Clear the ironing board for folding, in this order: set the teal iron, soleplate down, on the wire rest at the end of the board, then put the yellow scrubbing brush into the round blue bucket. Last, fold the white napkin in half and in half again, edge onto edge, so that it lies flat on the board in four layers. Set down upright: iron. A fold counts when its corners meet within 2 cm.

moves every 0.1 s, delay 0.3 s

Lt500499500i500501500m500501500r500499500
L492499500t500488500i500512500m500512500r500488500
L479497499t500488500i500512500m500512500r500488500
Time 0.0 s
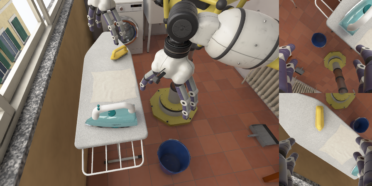C550 R448622474500600500572500431202t529383735i529616735m471616735r471384735e435558590 L526635356500600500427500569202t529617735i529383734m471383734r471617734e639579338

L464496499t500490500i500511500m500511500r500489500
L453495499t500494500i500511500m500511500r500489500
L448494500t500495500i500511500m500511500r500489500
L446494500t500495500i500511500m500511500r500489500e450489518
L446495499t500493500i500511500m500511500r500489500
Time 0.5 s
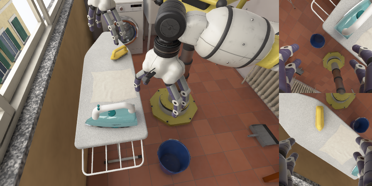C550 R448622474500600500572500431202t529383735i529616735m471616735r471384735e435558590 L512634356501600501427500569177t529602735i529400735m471400735r471600735e625577341

L445495499t500492500i500511500m500511500r500489500
L449498499497503502500t500492500i500511500m500511500r500489500
L457499499497507502500t500492500i500511500m500511500r500489500
L465499499496512503500t500491500i500512500m500512500r500489500
L470500499496516503500t500491500i500512500m500512500r500489500
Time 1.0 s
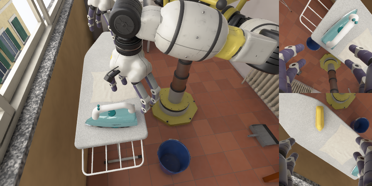C550 R448622474500600500572500431202t529383735i529616735m471616735r471384735e436558589 L481631356503600502430500571144t529589735i529420735m471420735r471580735e596574354

L475501500496517502500t500490500i500512500m500512500r500488500
L475501500496518502500t500490500i500512500m500512500r500488500
L475501499496518502500t500490500i500512500m500512500r500488500
L476501499497518502500t500491500i500512500m500512500r500488500
L478502499497517502500t500489500i500512500m500512500r500488500
